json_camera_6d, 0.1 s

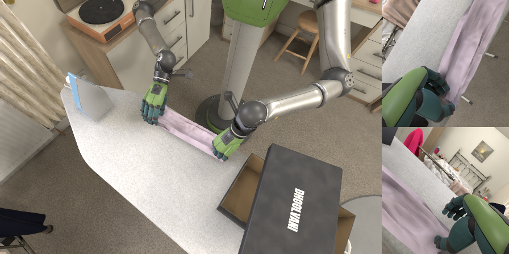R -129 -38 792, -10 74 67, -31 61 -73, 48, tips 14 15 124, 21 78 125, 4 78 125, -13 79 122, -28 80 109. L 132 68 735, 30 31 90, 84 -54 -10, 27, tips 15 -26 124, 21 -68 125, 4 -68 125, -13 -69 122, -28 -71 109. Camera 1588, -2 -46 -89
{"right": {"position": [-0.129, -0.038, 0.792], "rotation": [0.946, 0.278, -0.164, -0.306, 0.614, -0.727], "gripper": 0.048, "thumb": [0.014, 0.015, 0.124], "index": [0.021, 0.078, 0.125], "middle": [0.004, 0.078, 0.125], "ring": [-0.013, 0.079, 0.122], "little": [-0.028, 0.080, 0.109]}, "left": {"position": [0.132, 0.068, 0.735], "rotation": [-0.454, -0.787, 0.418, 0.839, -0.535, -0.097], "gripper": 0.027, "thumb": [0.015, -0.026, 0.124], "index": [0.021, -0.068, 0.125], "middle": [0.004, -0.068, 0.125], "ring": [-0.013, -0.069, 0.122], "little": [-0.028, -0.071, 0.109]}}

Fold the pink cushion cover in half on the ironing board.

{"right": {"position": [-0.129, -0.037, 0.793], "rotation": [0.946, 0.278, -0.164, -0.307, 0.614, -0.727], "gripper": 0.048, "thumb": [0.014, 0.015, 0.124], "index": [0.021, 0.078, 0.125], "middle": [0.004, 0.078, 0.125], "ring": [-0.013, 0.079, 0.122], "little": [-0.028, 0.080, 0.109]}, "left": {"position": [0.132, 0.068, 0.736], "rotation": [-0.453, -0.787, 0.418, 0.839, -0.535, -0.097], "gripper": 0.028, "thumb": [0.015, -0.025, 0.124], "index": [0.021, -0.068, 0.125], "middle": [0.004, -0.068, 0.125], "ring": [-0.013, -0.068, 0.122], "little": [-0.028, -0.071, 0.109]}}
